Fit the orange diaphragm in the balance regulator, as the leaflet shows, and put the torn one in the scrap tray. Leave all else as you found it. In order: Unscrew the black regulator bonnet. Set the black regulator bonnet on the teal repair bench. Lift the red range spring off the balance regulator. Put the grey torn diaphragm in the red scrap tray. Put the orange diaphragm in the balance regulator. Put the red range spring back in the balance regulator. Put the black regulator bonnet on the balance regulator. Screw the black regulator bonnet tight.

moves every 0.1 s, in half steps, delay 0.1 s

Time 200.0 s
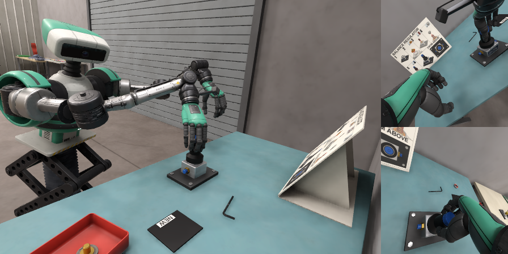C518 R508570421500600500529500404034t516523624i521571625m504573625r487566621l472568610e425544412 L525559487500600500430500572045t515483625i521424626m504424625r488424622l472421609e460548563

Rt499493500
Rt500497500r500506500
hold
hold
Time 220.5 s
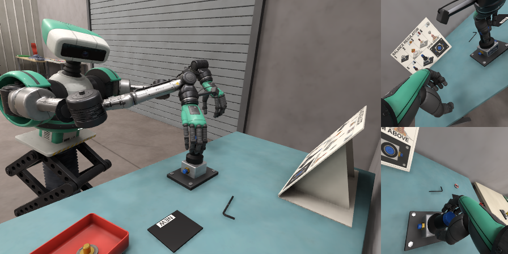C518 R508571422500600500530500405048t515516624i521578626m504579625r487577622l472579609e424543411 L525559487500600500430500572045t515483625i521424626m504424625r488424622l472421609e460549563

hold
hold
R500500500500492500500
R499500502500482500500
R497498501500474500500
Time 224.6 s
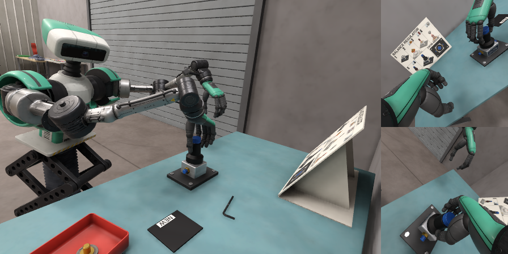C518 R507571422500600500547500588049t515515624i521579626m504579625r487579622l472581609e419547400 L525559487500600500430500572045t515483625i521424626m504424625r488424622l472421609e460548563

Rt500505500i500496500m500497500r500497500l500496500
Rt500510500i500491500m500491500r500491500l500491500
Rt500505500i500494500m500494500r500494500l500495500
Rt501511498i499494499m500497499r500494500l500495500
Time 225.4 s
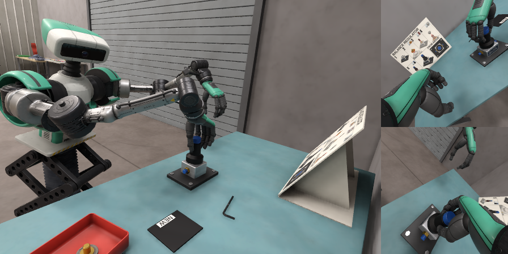C518 R506571421499600500547500588029t515527623i521570625m504571624r487568622l472570609e419547400 L524559487500600500430500572045t515483625i521424626m504424625r488424622l472421609e460548563

hold
R501498503500508500500
R501498503500518500500
R500498504499526497500
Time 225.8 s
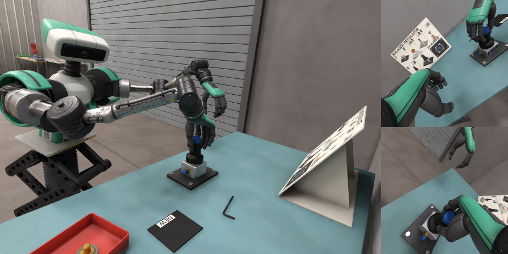C518 R506571421499600500549500587028t515527624i521570625m503571624r487567622l473569609e419547399 L524559487500600500430500572045t515483625i521424626m504424625r488424622l472421609e460548563

R502498505501534498500e477512467
R502498505501536498500t503533487i499481495
R502498505500536500500t503532488i500482495m501491498
R503498503500538500500t503531488i500483495
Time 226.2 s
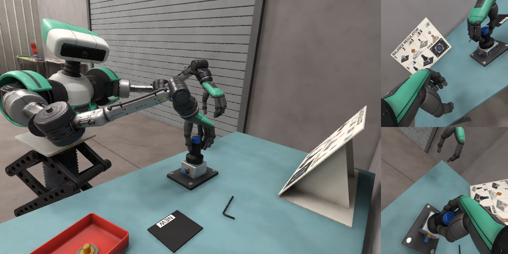C518 R506571421500600500570500572028t515527624i521570625m503571624r487567622l473569609e414550393 L524558487500600500430500572045t515483625i521424626m504424625r488424622l472421609e460548563

R503500503500538500500t503529489i499484495m501492498
R503500503501538498500t503527491i498485496
R503498503501538498500t503525491i499486496m500493497
R503498503500538500500t503524492i499487497m500493498
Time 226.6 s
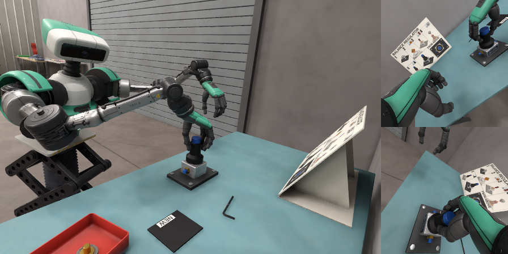C518 R507571421500600500587500549029t515526624i521569625m504571625r487567622l473569609e411551389 L524558487500600500430500572045t515483625i521424626m504424625r488424622l472421609e460548563

R503498503500536500500m500494498
R503498503500536500500
R503498503500538500500t503526491i499486496m501493498e497488497
R503498503500538500500
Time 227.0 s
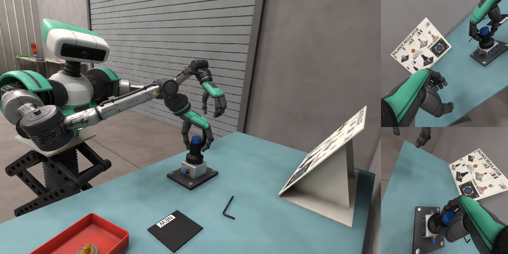C518 R507571422500600500597500524029t515526624i521569625m503571625r487567622l473569609e409551387 L524559487500600500430500572045t515483625i521424626m504424625r488424622l472421609e460548563

R503500503498538499500t503528491i500485496
R504500502498536499500t503528490m500492498
R504498502500536500500t504528490
R504500502500538500500
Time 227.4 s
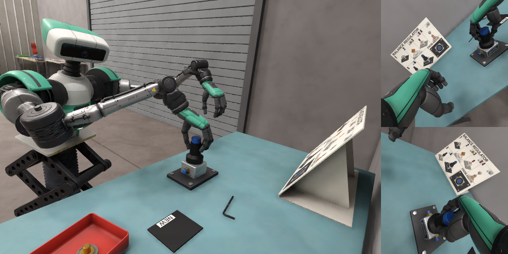C518 R507571422500600500600500497029t515526624i522569625m504571625r487567622l473569609e409549387 L524558487500600500430500572045t515483625i521424626m504424625r488424622l472421609e460548563

R504500502500538500500
R504500502500538500500t504526491i498486496m501493498
R504500502498538499500
R502500501498536499500
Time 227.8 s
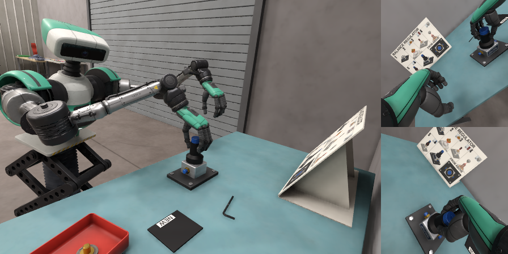C518 R507571422500600500595500469029t515526624i521569625m504571625r487567622l473569609e412548390 L524558487500600500430500572045t515483625i521424626m504424625r488424622l472421609e460548563

R502500501500536500500e517486518
R504500502500538500500
R502500501500538500500
R502500501500538500500
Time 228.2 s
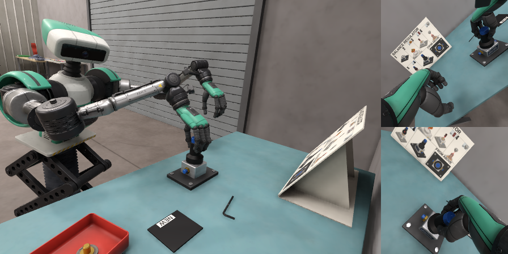C518 R507571422500600500583500444029t515526624i521569625m504571625r487567622l473569609e415546393 L524559487500600500430500572045t515483625i521424626m504424625r488424622l472421609e460549563

R502500501500538500500
R502500501499538502500
R502500501499536502500
R502500501498536499500
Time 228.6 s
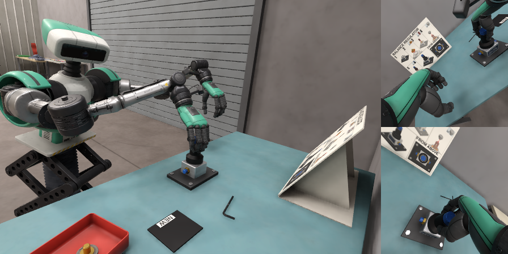C518 R508571422500600501567500426029t515526624i521569625m504571625r487567622l473569609e419545399 L524559487500600500430500572045t515483625i521424626m504424625r488424622l472421609e460549563

R502500501500538500500
R502500501500538500500
R500500500500536500500t505527491m500492497
R500500500500528500500
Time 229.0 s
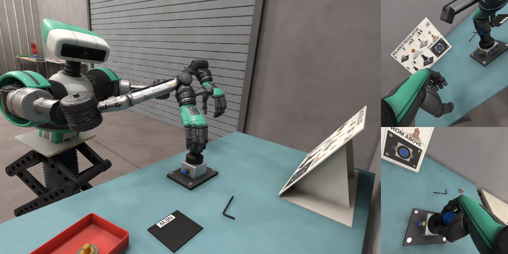C518 R508571422500600500541500409029t514527624i521570625m504571625r487567622l473569609e423544407 L525559487500600500430500572045t515483625i521424626m504424625r488424622l472421609e460549563

R500500500500520500500
hold
hold
Rt502518494i500489497m501494498
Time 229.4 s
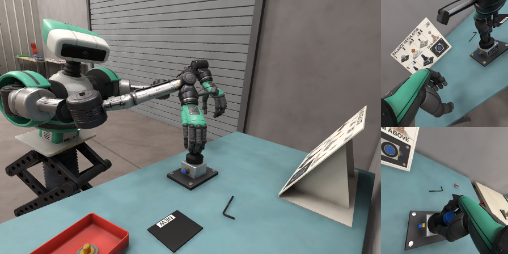C518 R508571422500600500530500405028t516527624i521570625m503571625r487567622l473569609e424543411 L525559487500600500430500572045t515483625i521424626m504424625r488424622l472421609e460549563

Rt501505499i500497500m500498500
R501500498t500499500i500501500m500501500r500501500l500501500
Rt500499500i500501500m500501500r500502500l500502500
Rt500499500i500502500m500502500r500503500l500503500
Rt500499500i500503500m500503500r500503500l500503500
Rt500492500i500506500m500506500r500508500l500508500
Rt500489500i500506500m501507500r500509500l500509500
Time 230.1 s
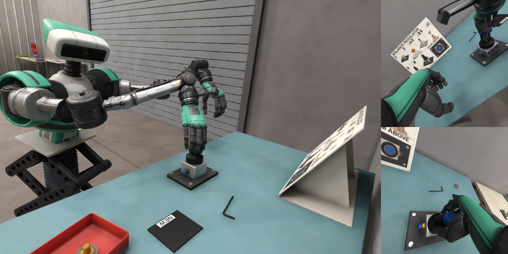C518 R508571422500600500530500405034t515524624i521572625m503573625r487569622l473571609e424543411 L525559487500600500430500572045t515483625i521424626m504424625r488424622l472421609e460549563

Rt500491500i500504500m501504500
Rt500497500i500501500m501500500l500504500
Rm500499500
R500498500500492500500
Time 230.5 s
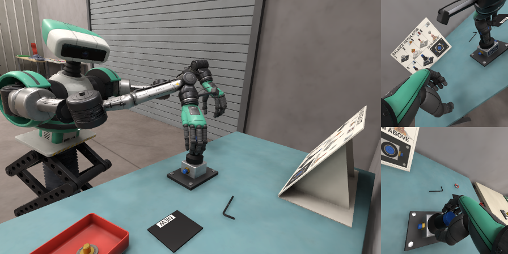C518 R508572422500600500530500405050t515514624i521578625m504579625r487578622l473580609e424543411 L525559487500600500430500572045t515483625i521424626m504424625r488424622l472421609e460549563

R500498500500484500500e492496482
R497500501500474500500
R498498499500466500500
R498500499500464500500
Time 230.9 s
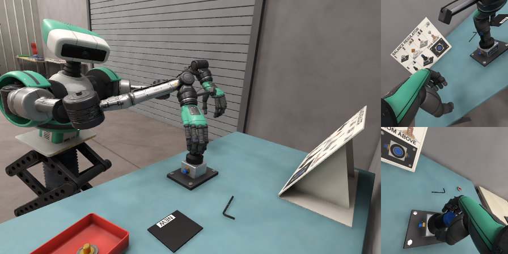C518 R508572422500600500541500409048t515515624i521578625m504578625r487579622l473581609e423543407 L525559487500600500430500572045t515483625i521424626m504424625r488424622l472421609e460549563

R497500501500464500500
R497500501500464500500
R500498500500464500500
R500498500500464500500
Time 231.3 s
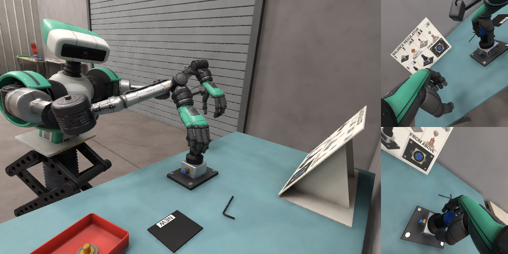C518 R508572422500600500564500423048t515515624i521578625m504578625r487579622l473581609e419545400 L525559487500600500430500572045t515483625i521424626m504424625r488424622l472421609e460549563

R497498501500464500500e481502473
R497498501500462500500
R497498501502462501500
R498500499502464501500
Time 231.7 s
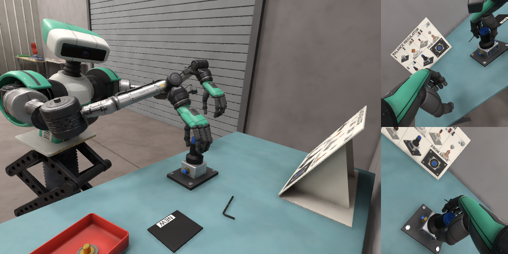C518 R508571422500600499583500444048t515515624i521578625m504578625r487579622l473581609e415546395 L525558487500600500430500572045t515483625i521424626m504424625r488424622l472421609e460548563

R498498499501464498500
R500500500501464498500
R498500499500464500500
R498498499500464500500
